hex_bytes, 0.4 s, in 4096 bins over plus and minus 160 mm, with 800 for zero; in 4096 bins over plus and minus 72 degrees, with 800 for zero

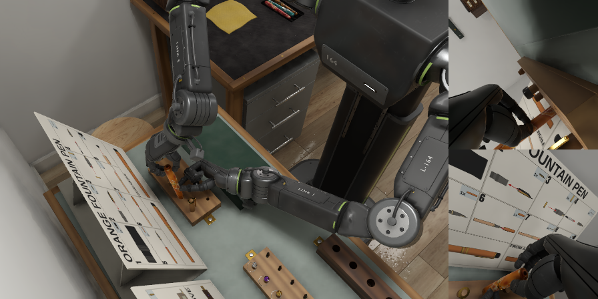R -123 762 488, 14 99 2, -99 14 -8, 15, tips 12 26 104, 21 53 105, 5 53 105, -9 36 47, -18 35 43. L -98 848 495, -90 14 -40, 41 0 -91, 0, tips 13 -35 103, 14 -47 105, 6 -36 57, -9 -35 50, -18 -34 46. Base. Camera 917, 0 81 58, 100 0 0

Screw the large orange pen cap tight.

7FB7F18077FF7F72E1AB77FD7AE8017F382E80080083A8008057F68487F97F482E8007F5801800800800FFF800800800800800800800800800800800800800800800800800800
